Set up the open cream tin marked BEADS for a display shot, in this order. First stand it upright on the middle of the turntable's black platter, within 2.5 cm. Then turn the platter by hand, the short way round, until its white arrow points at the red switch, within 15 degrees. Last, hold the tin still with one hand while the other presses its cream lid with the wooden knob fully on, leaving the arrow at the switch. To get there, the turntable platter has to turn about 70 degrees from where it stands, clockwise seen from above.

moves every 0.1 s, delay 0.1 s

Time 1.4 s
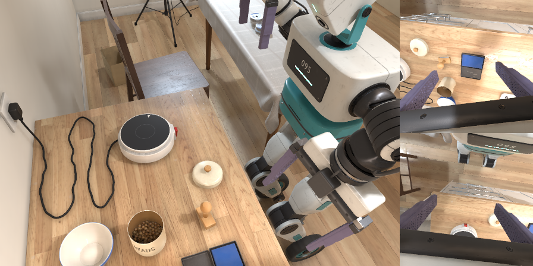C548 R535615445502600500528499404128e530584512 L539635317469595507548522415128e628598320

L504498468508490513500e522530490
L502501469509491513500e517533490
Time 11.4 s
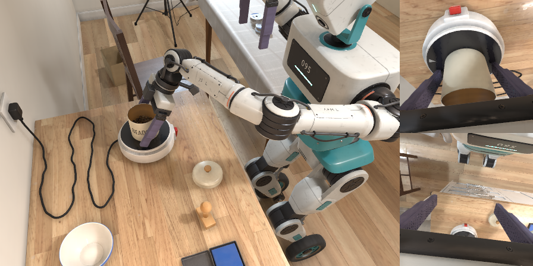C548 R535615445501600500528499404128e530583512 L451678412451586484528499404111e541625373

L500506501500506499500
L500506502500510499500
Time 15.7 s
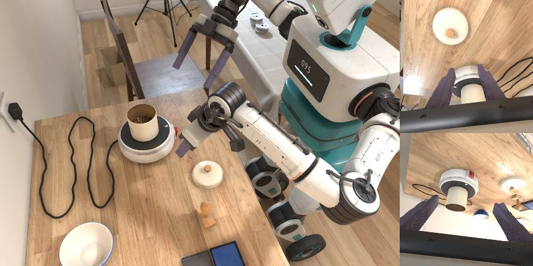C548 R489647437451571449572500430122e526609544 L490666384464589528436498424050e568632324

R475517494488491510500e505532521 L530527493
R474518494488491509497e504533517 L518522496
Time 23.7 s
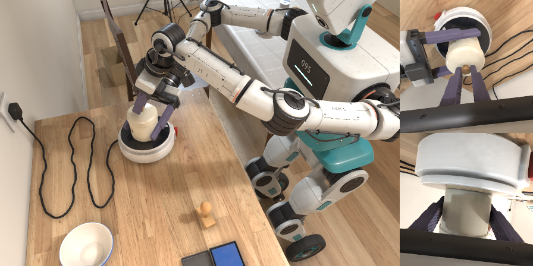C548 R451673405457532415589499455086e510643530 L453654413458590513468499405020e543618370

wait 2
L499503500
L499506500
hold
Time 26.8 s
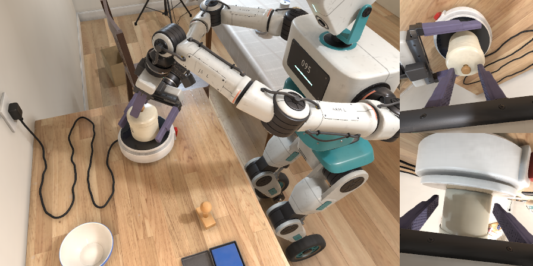C548 R451673405457532415589500455122e511643531 L453654413458590513468499405051e543618370

R519490539 L514473498
R523488543 L524470494
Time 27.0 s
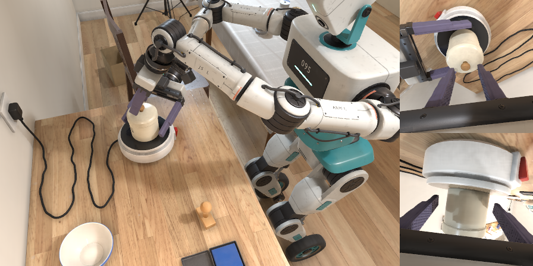C548 R454672412457532416589500454122e514642537 L454650413458590514468499405051e544616370

R524484544 L530471491500500499500
R524482543 L533474490
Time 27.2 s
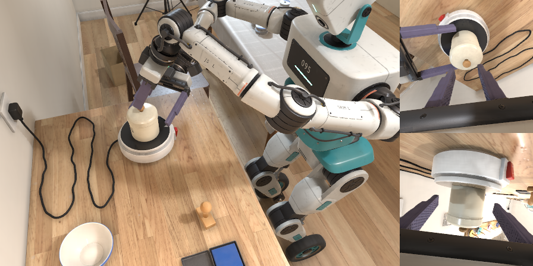C548 R459669421457531416589500454122e519639546 L458643412457589513468499405051e546613367

R521483537 L529479492
R516485529 L523485494e511491484
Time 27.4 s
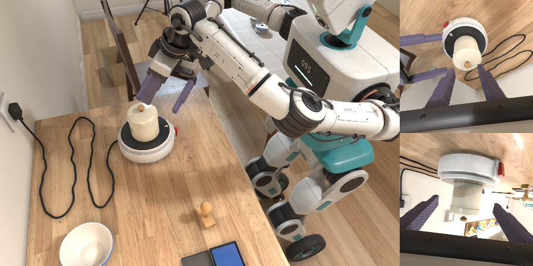C548 R464665431457531416589500454122e527634554 L466638410458590513468499405051e548611361

R508491515 L513493497
R503497504 L504498498
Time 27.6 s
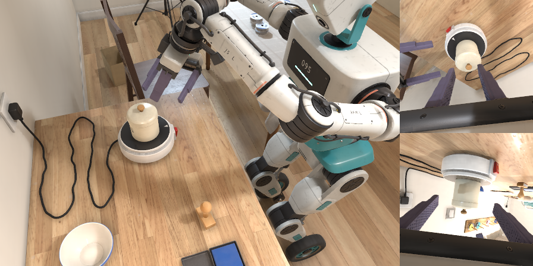C548 R468662438457531416589500454122e533631560 L471634408458590513468499405051e550609357

hold
hold
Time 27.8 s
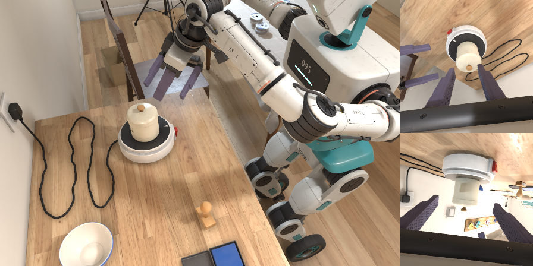C548 R468661439457531415589500455122e534630561 L472633408458590513468499405051e551608357

L500500501
hold
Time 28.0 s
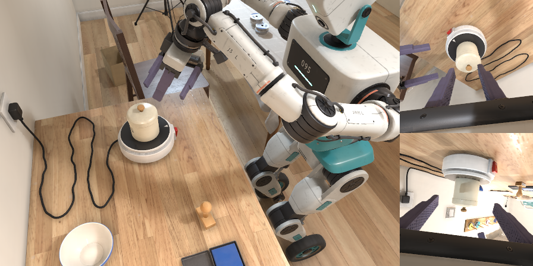C548 R468661439457532415589500455122e534630561 L472633408458590513468499405051e551608357

hold
hold
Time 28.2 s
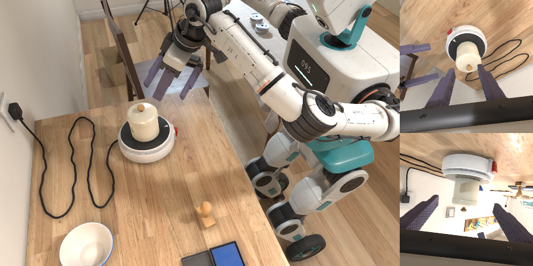C548 R468661439457532415589500455122e534630561 L472633408458590513468499405051e551608357

hold
hold
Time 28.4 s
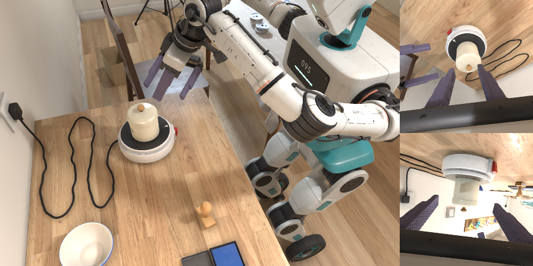C548 R468661439457532415589500455122e534630561 L472633408458590513468499405051e551608357

hold
hold
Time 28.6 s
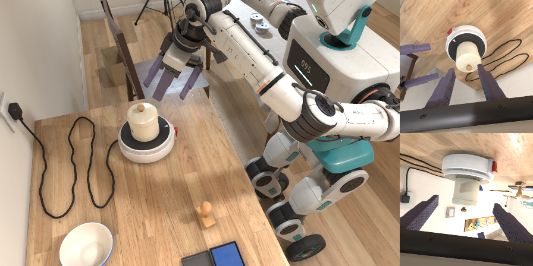C548 R468661439457532415589500455122e534630561 L472633408458590513468499405051e551608357

hold
hold
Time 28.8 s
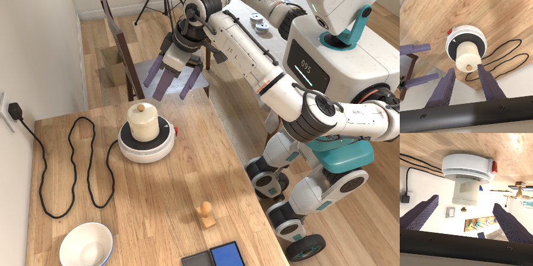C548 R468661439457532415589500455122e534630561 L472633408458590513468499405051e551608357

done
